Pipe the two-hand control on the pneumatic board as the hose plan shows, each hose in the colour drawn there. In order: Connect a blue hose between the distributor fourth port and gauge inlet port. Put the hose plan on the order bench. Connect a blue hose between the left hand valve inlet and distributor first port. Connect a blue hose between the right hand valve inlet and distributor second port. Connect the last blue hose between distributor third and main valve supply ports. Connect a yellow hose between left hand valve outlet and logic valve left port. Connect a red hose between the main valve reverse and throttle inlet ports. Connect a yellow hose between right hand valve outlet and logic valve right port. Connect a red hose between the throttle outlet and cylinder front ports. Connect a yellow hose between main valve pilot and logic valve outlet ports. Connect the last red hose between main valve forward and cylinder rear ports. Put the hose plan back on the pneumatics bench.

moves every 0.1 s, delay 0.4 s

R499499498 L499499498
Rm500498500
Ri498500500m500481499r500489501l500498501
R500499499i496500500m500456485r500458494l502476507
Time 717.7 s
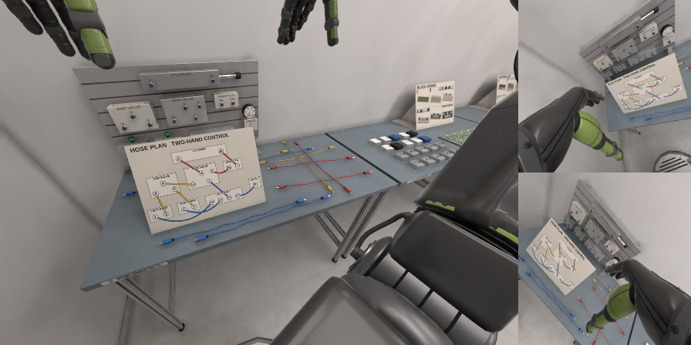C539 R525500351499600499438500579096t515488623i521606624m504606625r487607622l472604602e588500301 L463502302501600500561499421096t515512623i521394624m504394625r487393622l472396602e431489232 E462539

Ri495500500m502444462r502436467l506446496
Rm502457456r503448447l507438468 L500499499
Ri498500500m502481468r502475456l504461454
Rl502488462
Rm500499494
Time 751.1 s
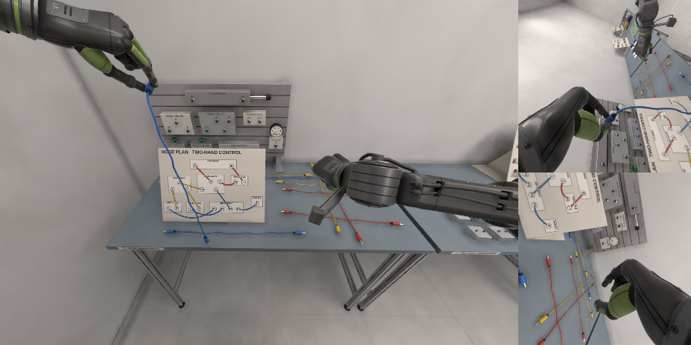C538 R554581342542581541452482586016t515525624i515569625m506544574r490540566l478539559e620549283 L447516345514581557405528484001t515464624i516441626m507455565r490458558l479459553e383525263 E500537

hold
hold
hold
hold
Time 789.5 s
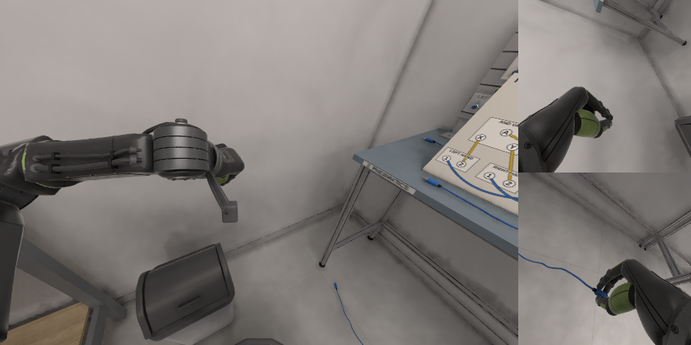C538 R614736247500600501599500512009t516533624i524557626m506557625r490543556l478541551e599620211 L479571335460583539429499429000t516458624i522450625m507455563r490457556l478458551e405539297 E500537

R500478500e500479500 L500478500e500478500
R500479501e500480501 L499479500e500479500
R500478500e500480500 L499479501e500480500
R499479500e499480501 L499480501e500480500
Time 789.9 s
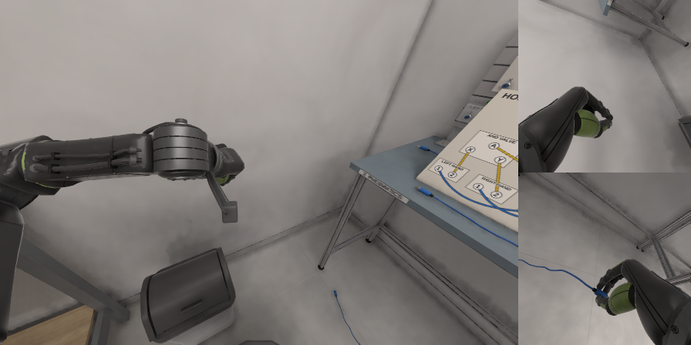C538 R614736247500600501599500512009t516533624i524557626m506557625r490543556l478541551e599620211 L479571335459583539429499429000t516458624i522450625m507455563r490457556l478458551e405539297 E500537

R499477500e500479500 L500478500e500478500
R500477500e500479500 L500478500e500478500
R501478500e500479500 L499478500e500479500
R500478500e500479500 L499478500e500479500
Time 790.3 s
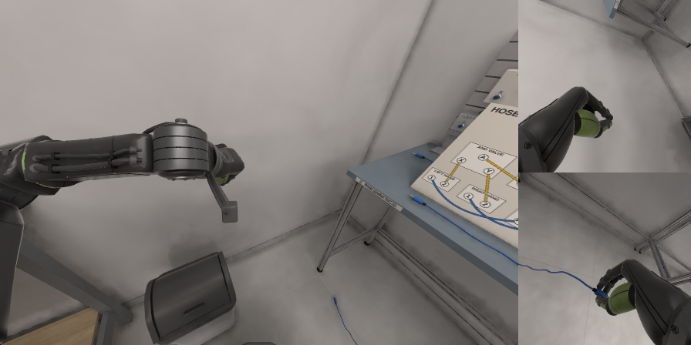C538 R614736247500600501599500512008t516533624i524557626m506557625r490543556l478541551e599619211 L479571335459583539429499429000t516458624i522450625m507455563r490457556l478458551e405538297 E500537

R499479500e499480501 L499479500e500479500
R500478500e500479501 L499478501e500478500
R500477500e500479500 L499478501e500478500
R500477500e500479500 L499479500e500479500
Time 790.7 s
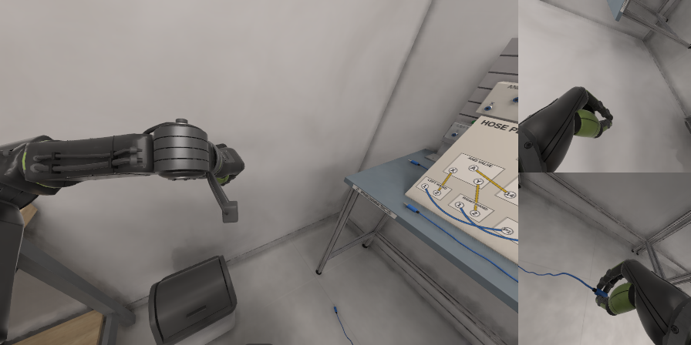C538 R614736247500600501599500512008t516533624i524557626m506557625r490543556l478541551e599620211 L479571335460583539429499429000t516458624i522450625m507455563r490457556l478458551e405539297 E500537

R499477500e500479500 L499478500e500479500
R499478500e499480501 L499479500e500479500
R500481500e497481502 L499481500e500479500
R500484500e495483504 L500484500e500481501
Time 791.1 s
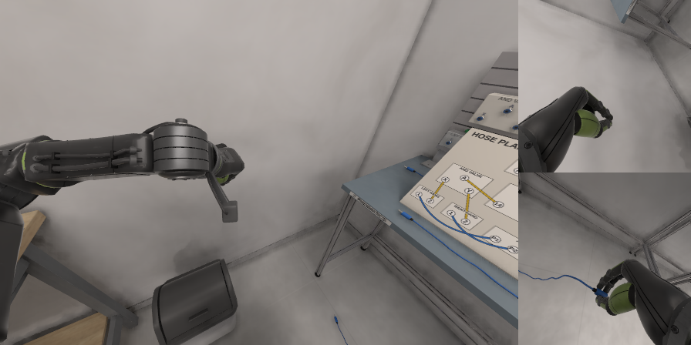C538 R614736247500600501599500512008t516533624i524557626m506557625r490543556l478541551e599620211 L479571335459583539429499429000t516458624i522450625m507455563r490457556l478458551e405539296 E500537

R500487500e497487503 L500487500e500486501
R499490500 L499491500
R499493500e501495500 L499494499e500495500
hold
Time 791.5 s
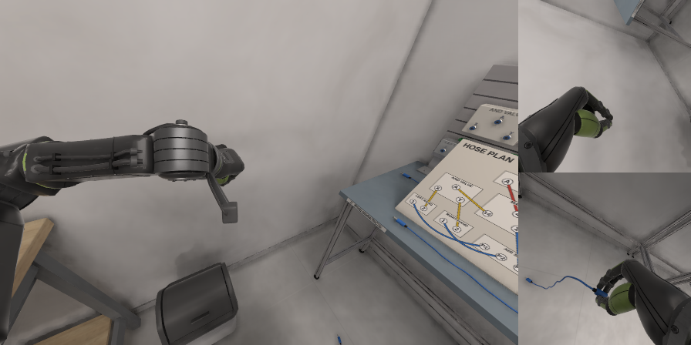C538 R614736247500600501599500512008t516533624i524557626m506557625r490543556l478541551e599621212 L479572335459583539429499429000t516458624i522450625m507455563r490457556l478458551e405539296 E500537

hold
hold
hold
hold
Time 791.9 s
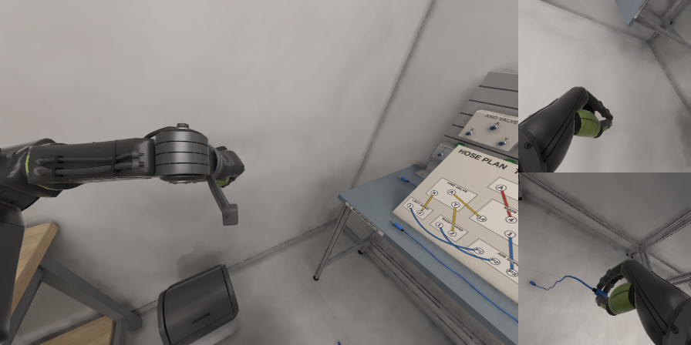C538 R614737247500600501599500512008t516533624i524557626m506557625r490543556l478541551e598621212 L479573335459583539429499429000t516458624i522450625m507455563r490457556l478458551e405540296 E500537

R500497500 L499497500
R500491500e500493500 L499491500e500492500
R500483500e499484500 L499483500e500483500
R500476500e500478500 L499476500e500477500
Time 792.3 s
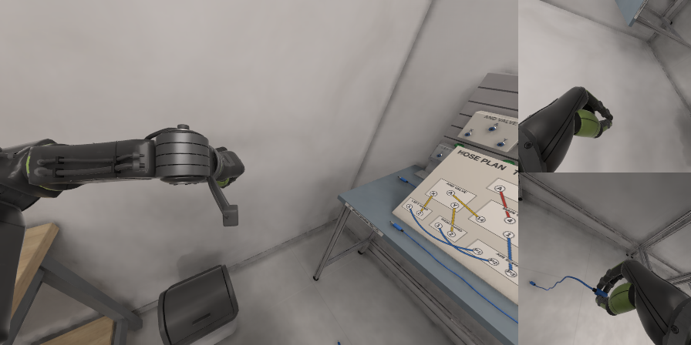C538 R614738247500600501599500512008t516533624i524557626m506557625r490543556l478541551e598621212 L479573335459583539429499429000t516458624i522450625m507455563r490457556l478458551e405540296 E500537

R499475500e501477499 L499476500e500477500
R500476500e501478500 L499477500e500478500
R500481500e498481502 L499481499e500480500
R500489500 L500489499
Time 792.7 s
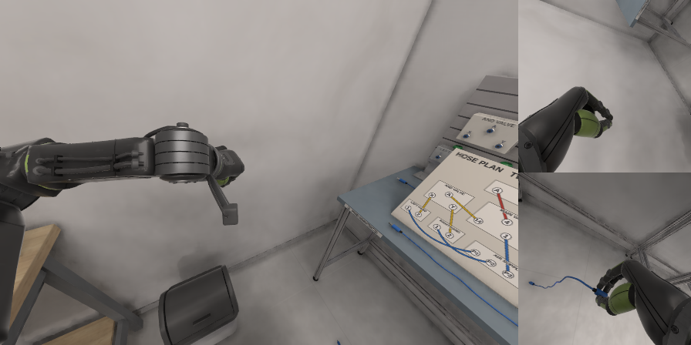C538 R614737247500600501599500512008t516533624i524557626m506557625r490543556l478541551e598621212 L479572335459583539429499429000t516458624i522450625m507455563r490457556l478458551e405540297 E500537

hold
Rt500512496m500496498 L499500499
R500498499500500499500
hold
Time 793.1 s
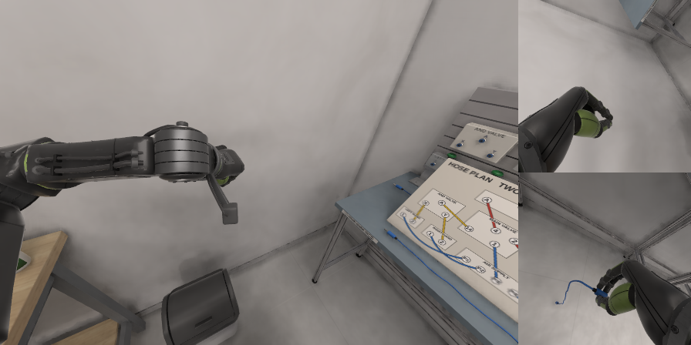C538 R615737247500600501599500512008t516533624i524557626m506557625r490543556l478541551e598621212 L479572335460583539429499429000t516458624i522450625m507455563r490457556l478458551e405540296 E500537

hold
L499499500
hold
hold
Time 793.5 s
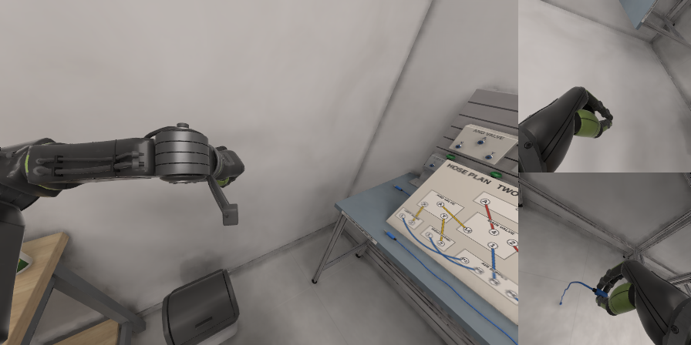C538 R614737247500600501599500512008t515534624i524557626m506558625r490543556l478541551e598621212 L479573335459583539429499429000t515458624i522450625m507455563r490457556l478458551e405540296 E500537

hold
hold
hold
hold
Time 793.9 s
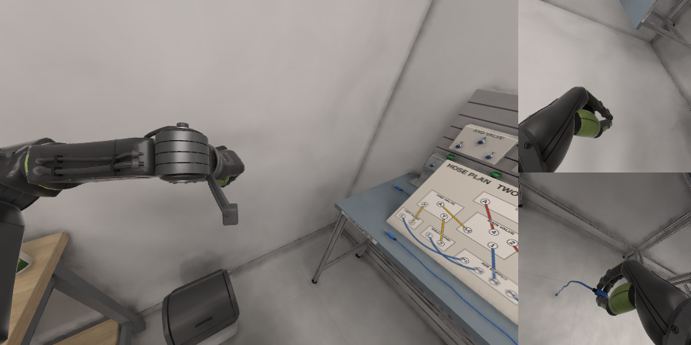C538 R614737247500600501599500512008t515534624i524557626m507558625r490543556l478541551e598621212 L479572335460583539429499429000t515458624i522450625m507455563r490457556l478458551e405540296 E500537

hold
hold
hold
hold
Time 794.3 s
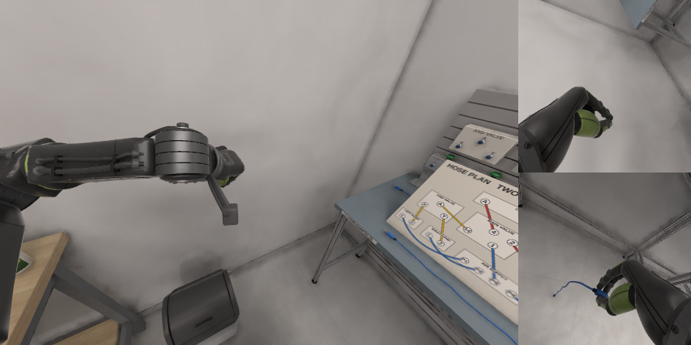C538 R614737247500600501599500512008t515534624i524557626m507558625r490543556l478541551e598621212 L479573335460583539429499429000t515458624i522450625m507455563r490457556l478458551e405540296 E500537

hold
Rt502512496
hold
hold
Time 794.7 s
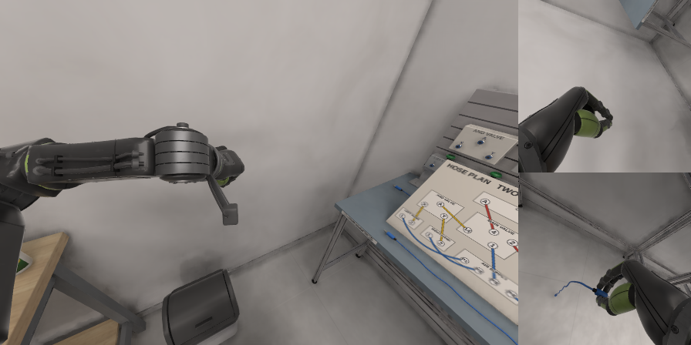C538 R614737247500600501599500512008t515534624i524557626m507558625r490543556l478541551e598621212 L479573335460583539429499429000t515458624i522450625m507455563r490457556l478458551e405540296 E500537

hold
hold
hold
hold
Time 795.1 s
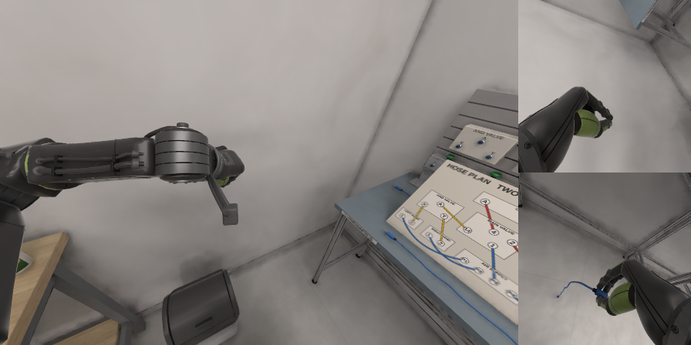C538 R614737247500600501599500512008t515534624i524557626m507558625r490543556l478541551e598621212 L479572335460583539429499429000t515458624i522450625m507455563r490457556l478458551e405540296 E500537

hold
hold
hold
hold
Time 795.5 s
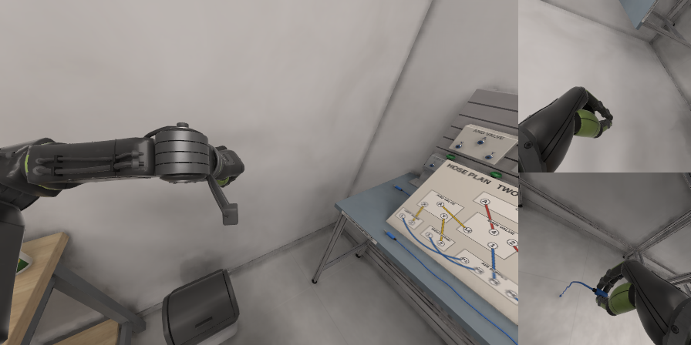C538 R614737247500600501599500512008t515534624i524557626m507558625r490543556l478541551e598621212 L479572335460583539429499429000t515458624i522450625m507455563r490457556l478458551e405540296 E500537

hold
hold
hold
hold
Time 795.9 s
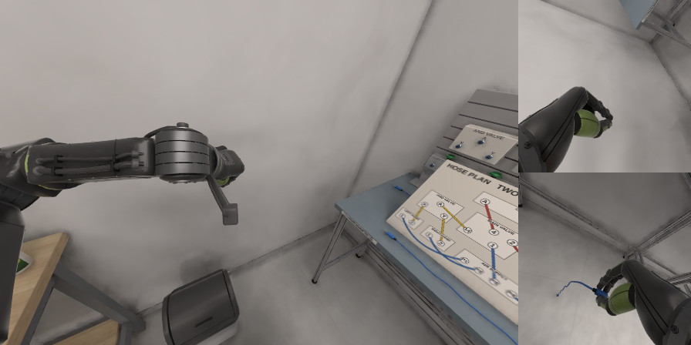C538 R614737247500600501599500512008t515534624i524557626m507558625r490543556l478541551e598621212 L479572335460583539429499429000t515458624i522450625m507455563r490457556l478458551e405540296 E500537

hold
hold
hold
hold
